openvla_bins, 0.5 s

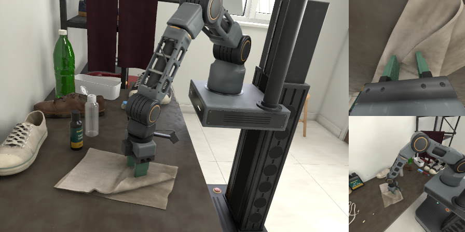R -108 148 811, -15 88 45, 49 46 -74, 41. Camera 498, 12 -90 -41

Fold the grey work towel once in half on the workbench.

128 128 128 129 128 128 73
